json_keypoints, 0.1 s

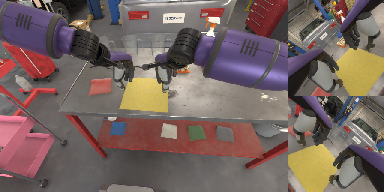R 729 -211 983, 1 0 -100, 97 22 1, 47, tips 26 45 218, 37 119 220, 7 119 219, -22 120 213, -48 123 191. L 739 0 982, 1 0 -100, -95 30 -1, 47, tips 26 -45 217, 37 -118 219, 7 -119 219, -22 -120 213, -48 -123 191. Camera 177 -187 1506, 66 10 -75, 9 -99 -6
{"right": {"points": [728.0, -210.8, 1103.1, 695.9, -218.3, 982.9, 761.5, -203.2, 983.3], "thumb": [25.8, 45.5, 217.5], "index": [36.9, 118.9, 219.5], "middle": [6.7, 119.1, 218.8], "ring": [-22.0, 119.5, 212.9], "little": [-48.1, 122.7, 190.9]}, "left": {"points": [738.6, 0.4, 1101.9, 707.2, 10.3, 981.7, 771.1, -10.1, 982.1], "thumb": [26.4, -45.3, 217.3], "index": [36.5, -118.2, 219.3], "middle": [6.8, -119.0, 219.0], "ring": [-21.9, -119.6, 213.1], "little": [-47.7, -123.3, 191.2]}}

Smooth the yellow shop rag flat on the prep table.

{"right": {"points": [715.2, -211.3, 1070.0, 682.7, -218.8, 949.8, 749.3, -203.5, 950.2], "thumb": [26.0, 44.9, 217.5], "index": [36.9, 119.4, 219.5], "middle": [6.8, 119.7, 218.8], "ring": [-21.9, 120.0, 212.9], "little": [-48.1, 123.2, 191.0]}, "left": {"points": [725.4, 0.7, 1069.6, 693.7, 10.6, 949.4, 758.6, -10.1, 949.9], "thumb": [26.6, -44.7, 217.3], "index": [36.5, -118.7, 219.3], "middle": [6.8, -119.4, 218.9], "ring": [-21.9, -120.1, 213.0], "little": [-47.7, -123.8, 191.2]}}
